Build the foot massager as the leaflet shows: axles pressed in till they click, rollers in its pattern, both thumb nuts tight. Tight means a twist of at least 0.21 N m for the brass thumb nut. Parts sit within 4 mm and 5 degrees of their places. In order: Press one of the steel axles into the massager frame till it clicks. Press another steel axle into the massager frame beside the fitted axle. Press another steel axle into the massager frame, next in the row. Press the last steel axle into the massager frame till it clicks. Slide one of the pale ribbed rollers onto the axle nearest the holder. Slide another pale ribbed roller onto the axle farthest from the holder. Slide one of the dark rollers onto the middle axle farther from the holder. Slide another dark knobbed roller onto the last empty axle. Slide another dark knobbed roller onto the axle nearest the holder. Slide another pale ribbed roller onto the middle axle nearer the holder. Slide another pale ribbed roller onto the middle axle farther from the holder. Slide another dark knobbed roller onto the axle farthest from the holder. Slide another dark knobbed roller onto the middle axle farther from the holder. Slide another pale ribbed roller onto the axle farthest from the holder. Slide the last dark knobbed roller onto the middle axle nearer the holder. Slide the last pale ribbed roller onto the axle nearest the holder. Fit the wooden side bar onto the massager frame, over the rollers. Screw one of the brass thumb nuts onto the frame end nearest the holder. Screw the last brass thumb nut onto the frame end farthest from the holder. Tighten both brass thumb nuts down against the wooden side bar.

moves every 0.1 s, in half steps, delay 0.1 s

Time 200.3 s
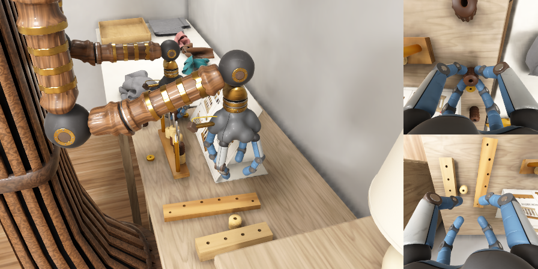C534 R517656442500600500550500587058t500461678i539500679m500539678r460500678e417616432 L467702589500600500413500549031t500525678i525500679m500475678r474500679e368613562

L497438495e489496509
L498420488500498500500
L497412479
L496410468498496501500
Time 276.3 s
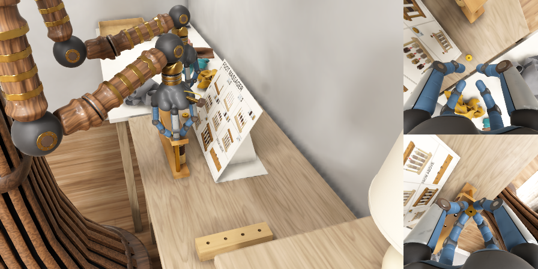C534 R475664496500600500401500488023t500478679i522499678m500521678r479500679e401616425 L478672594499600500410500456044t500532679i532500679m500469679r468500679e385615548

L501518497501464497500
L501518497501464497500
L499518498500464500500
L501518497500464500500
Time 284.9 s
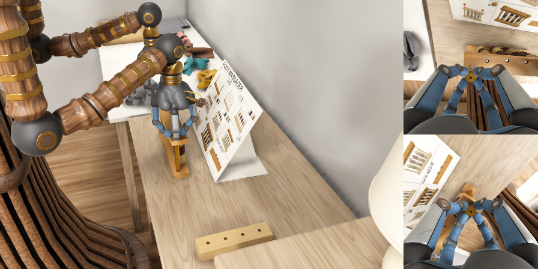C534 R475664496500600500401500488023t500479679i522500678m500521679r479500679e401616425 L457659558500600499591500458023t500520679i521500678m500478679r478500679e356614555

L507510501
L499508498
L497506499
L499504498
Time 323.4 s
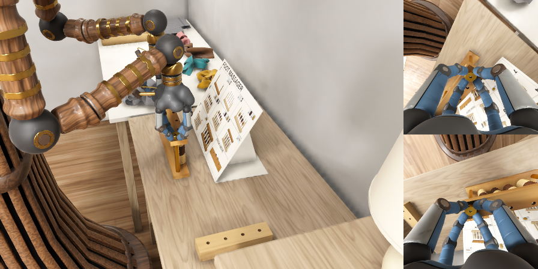C534 R475665495500600500575500566024t500478679i522500680m499521679r478500679e399616427 L459665558500600500504500600024t500522679i522500678m500478678r478500679e361606590

R499498498502534499500 L499498498500556500500
hold
R499498498500502500500 Lt500493496i491503495m500508495r510499495
Ri487500493m502488494r513500494 L498496497500500500500t500493497i492503496m500507496r509499496
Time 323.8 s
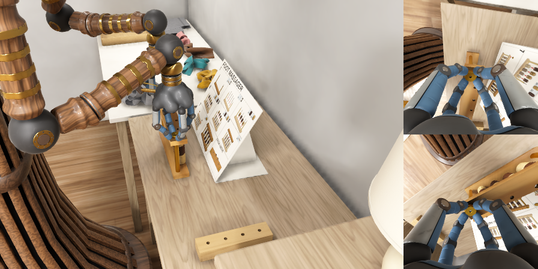C534 R475665495500600500588500548024t500478679i522500680m499521679r478500679e399616427 L459665558500600500538500592024t500522679i522500678m500478678r478500679e364601601

Lt500493496i491503495m500508495r510499495
L499498498t500491496i490502495m500509496r511499495
Lt500494497i492502496m500507497r509499496
L498496497t500498499i498501499m500502499r502500499
L498494497t500501500i501500500m500499500r499500500
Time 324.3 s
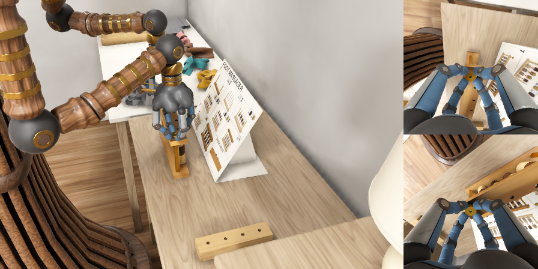C534 R475665495500600500588500548024t500478679i522500680m500521679r478500679e399616427 L459665558500600500538500592025t500522679i522500678m500478678r478500679e364601601

L499490498t500502500i501500500r498500500
L499486498500490500500t500502500i502500500m500498500r498500500
L496490497500456500500t500502500i502500500m500497500r497500500
L496498497500424500500t500506500i507500500m500493500r493500500
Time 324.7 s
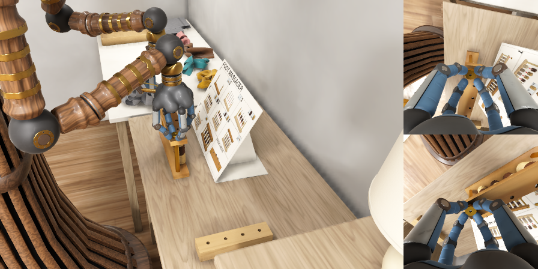C534 R475665495500600500588500548024t500478679i522500680m500521679r478500679e399616427 L459663558500600500531500595029t500525679i524501679m500476678r476500679e364601600

L499500498500410500500t500507499i507500500m500493500r493500499
L499500498500408500500t500505500r494500500e487528432
Rt500507496i490500495m501492496r509499495 L499498498503408501500m500497501
L499498498503408501500t500501500
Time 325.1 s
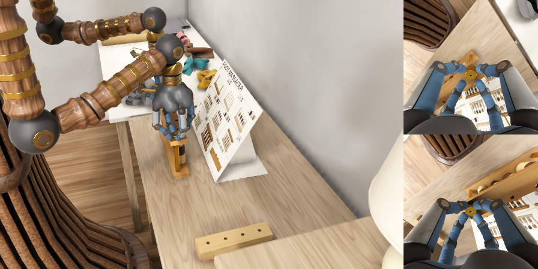C534 R475665495500600500588500548024t500478679i522500680m500521679r478500679e399616427 L459663558500600499464501593042t500531679i531500679m500469678r469500679e359608586

L499498498500408500500
Rr509499496 L497500499500408500500e498512455
L498502497501408502500
L498504497501408502500
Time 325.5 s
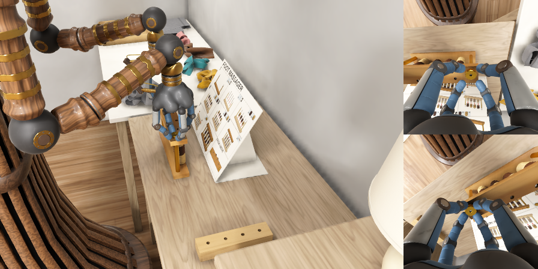C534 R475665495500600500588500548025t500478679i522500680m500522679r478499679e399616427 L459663558500600500411500546044t500532679i532500679m500468679r468500679e357611574

L499504498500408500500
L497504499500418500500e499504478
L499502498501452502500
hold
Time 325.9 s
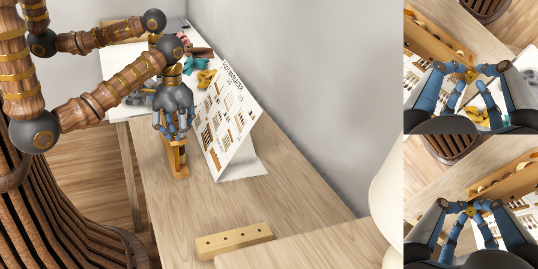C534 R475665495500600500588500548025t500478679i522500680m500522679r478499679e399616427 L459664558500600500401500484044t500532679i532500679m500468679r468500679e356613566

L497498499502498499500
L497498499
hold
Rt500510495i487501494m501489495r512500494 Lt500497500i497500500m500504500r504500500
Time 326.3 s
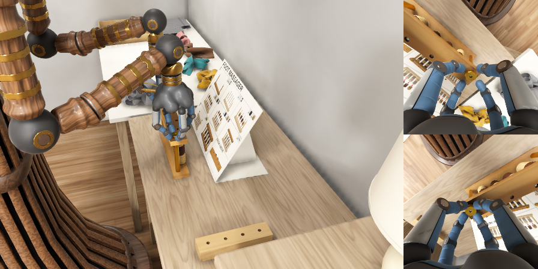C534 R475665495500600500588500548025t500478679i522499680m500522679r478499679e399616427 L459664558500600500402500481044t500532679i532500679m500468679r468500679e357613566

Rt500514493i480501490m501482491r519500490 L499502498t500495500i496500500m500505500r505500500
Rt500516491i477501487m501479488r522499487 Li496500500m500505500r506500500
Rt500516491 Lt500495500i495500500m500506500r506500500
Rt500518490i474500485m500476486r524499486 L497500499t500495500i495500500m500506500r506500500
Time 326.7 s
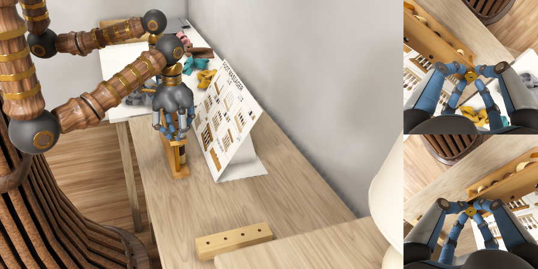C534 R475665495500600500588500548023t500478678i522500679m500521679r479500679e399616427 L459664558500600500402500481033t500527679i527500679m500474679r474500679e357613566

Rt500520489i471500483m500473484r527499484 Lt500495500i495500500m500506500r506500500
Rt500522487i469500480m500470481r529499481 Lt500495500i495500500m500506499r503500499
L499498498t500500499i495500500m500501499r501500499
R499496498500508500500 L499498498500510500500t500499499i498500499m500504498r504500498
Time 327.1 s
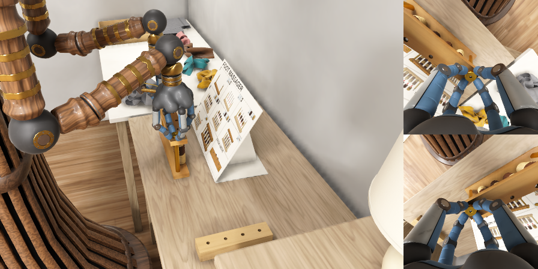C534 R475665495500600500588500548023t500479678i521500679m500521679r479500678e399616427 L459664558500600501402500481026t500523679i523501679m500477680r477500680e357613566

R499496498500542500500 L499500498500544500500t500490495i488499493m500515492r516500492
R497496499500578500500t500519489i473501484m500475485r525499485 L499500498500578500500t500484492i480500488m500524487r524499487e503494526
R497496499500592500500t500517490i476501486m500478487r522499487 L499498498500592500500t500484491i478501487m501525486r525498486
R500496500500592500500t500519489i473501484m500475485r525499485 L497498499500594500500t500482490i476502485m502527484r527498484
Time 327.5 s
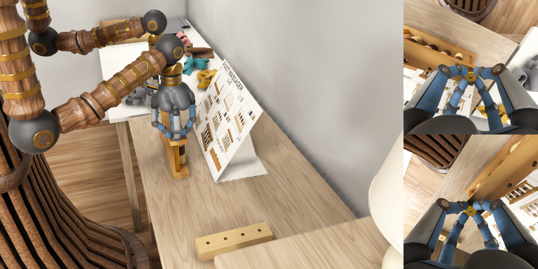C534 R475665495500600500600500501023t500479678i522499679m501521679r479500679e399616428 L459665558500600501405500531023t500522678i521499678m498479679r478502679e357612571

R500496500502592499500t500521488i470501482m499472483r528498483 L496498497500594500500t500480489i474502484m502529483r530497482e506490543
R497496499502594499500t500516491i477502487m498479488r521497488 L498498497500596500500i472503483m503530481r531497481
R497496499500594500500t500518490i474503485m497476486r524496486 L498498497498596501500t500480488i473504483
R500498500500592500500t500520488i471505482m495473483r526494484 L497498499498594501500m506530481r532494480e512482558
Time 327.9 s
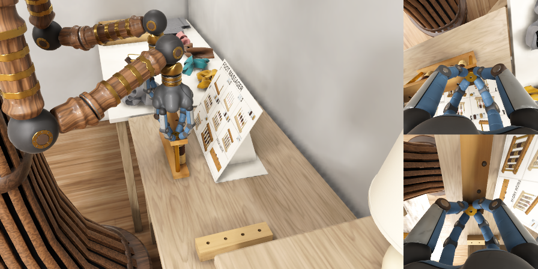C534 R475665495500600500582500443023t500479678i522496680m504521679r479504678e398616428 L459665558500600501442499582022t500521678i520498677m496479679r478504679e358610578

R499498498500592500500t500522487i469509480m493470481r530490481 L499498498499594498500i475507484m508530481r532492480
R499496498502584499500i471512481m491470481r530487480 L498496497500586500500i474512483m511529481r530488481
R501496497502552499500i473513483m488471482r530486481 L496496497500552500500i473516483m514529482r528484482
Rt500518490i480515488m486476486r528481483 Li473518482m516528481r527482482
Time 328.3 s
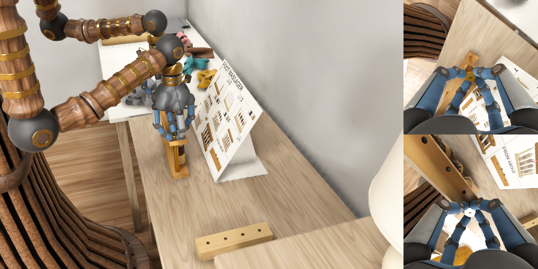C534 R475665496500600500532500405020t500480678i516493677m507519678r478509679e398616429 L459665558500600501503499600021t500521678i520491677m491480678r481509678e361606591

Rt500519488i479516487m485474484r531478480 Lt499480488i472520482m517529482r527481482
Rt500520487i478517486m484473482r533477478 Lt499480488i472521481m518529481r527480482
Rt500521487i479517486m484473482r533477478 L498496497500502500500t499480488i472521481m519529481r527479482
Ri480517487 L498496497
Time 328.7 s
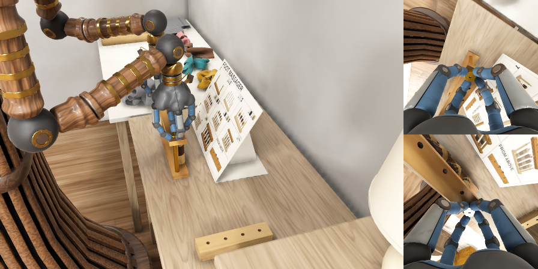C534 R475664495500600500530500405020t500480678i515495676m505519678r476508680e398616429 L459665558500600500505500600021t500520678i522501678m492480678r481507678e361605592

Rt500512494i488509494m493484491r523491488 Lt499489494i482504491m504517491r517493491
R497502499t500501499i500499500m501499499r503499499 L496498497t500499499i497497499m498502499r501501499
Rt500494503i503495502m504504502r497504501 Lt500501500i500497500m498500500r499502500
Rt500493502i504495501m504505502r496504501 Lt500501500i501497500m499499500r499500500
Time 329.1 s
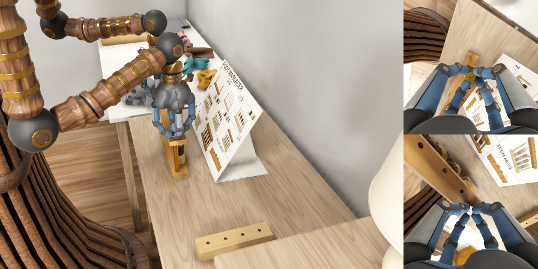C534 R475663495500600500529500404012t500484675i514502676m501516677r478505679e398616429 L459665558500600500506500600023t500522678i523502679m492479679r480508678e361605592

R497510499t500492503i504496501m503506502r495503501 L499496498t500501499i502498499m500498499r499499499
R497506499t500491503i506496501m501505501r496501500 Lt500502499i502499499m500497499r498499499
R497496499t500485504i514496502m499512501r492497500 L498488497t500508500i508500500m504490500r490496500
R496478497t500480502i523499502m497515501r489494500 L498472497t500514501i513500501m506486501r483494501
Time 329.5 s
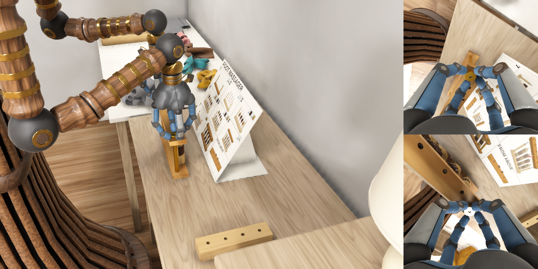C534 R475664496500600500529500404027t500476678i518498677m504522678r473508679e398616429 L459664558500600500506500600029t500524678i525500678m492476678r478508678e361605592

R497466490500498500500t500485501i521501502m497516501r488494500 L495464503500498500500t500513501i513500501m506485501r484494501
R495464480500494500500t500493500i512503501m497510500r492496500 L486466512500494500500m504490500e493494508
R495470462500486500500r496498500 L476472527500486500500i504500500r496498500e478490515
R492480438498478501500r498498500 L463480548500476500500t500501500m502498500e459486516
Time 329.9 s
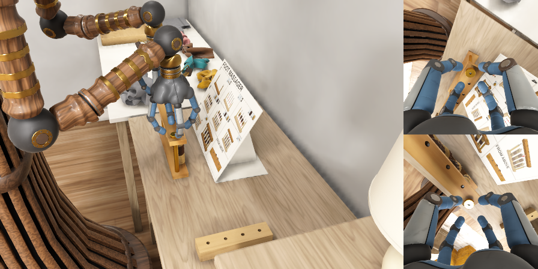C534 R474656491500600500534500406059t500460679i540499679m501539679r461501679e397616428 L456656562500600500501500600058t500539679i539500679m499461679r461501679e359604594

R490488421498472501500 L452486561500470500500t500501500
R488492413500468500500 L446490567500468500500
R489496412500468500500e462494464 L447494569500468500500
R491498415497470499500 L451496564501470502500
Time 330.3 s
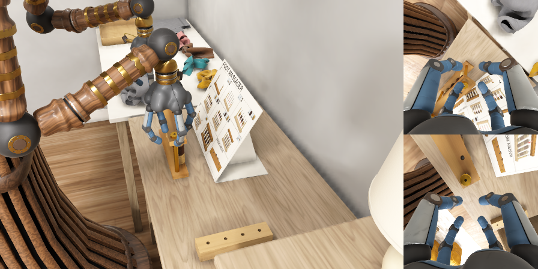C534 R473654476500600501553501415060t500460679i540500679m500539679r460500679e389615423 L447655575501600500480500598060t500540679i539500679m500460679r461501679e348601597

R492498429497474499500 L459498553499476503500
R495498446498482501500 L471498539500482500500
R497498467500488500500 L482498524501488502500
R498500485 L492498509
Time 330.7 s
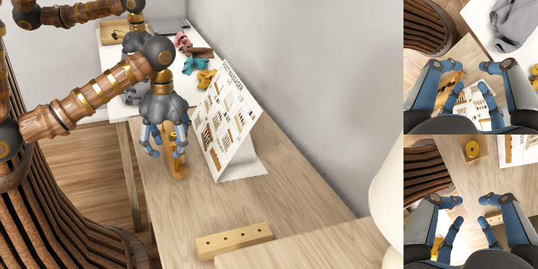C534 R471654461500600501568500426060t500460679i540500679m500539679r460500679e382613416 L438654586500600500463500593060t500540679i539500679m500460679r461501679e336597597

hold
L498498497
hold
hold
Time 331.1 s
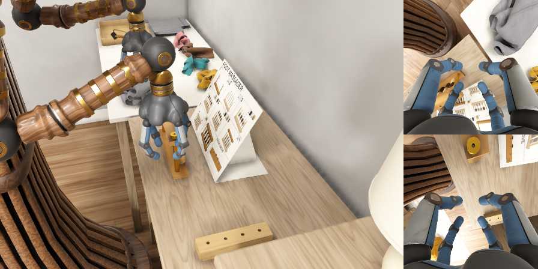C534 R471654461500600500568500427060t500460679i540500679m500539679r460500679e381613416 L438654586499600500463500593060t500540679i539500679m500460679r461501679e336597597

hold
hold
hold
hold
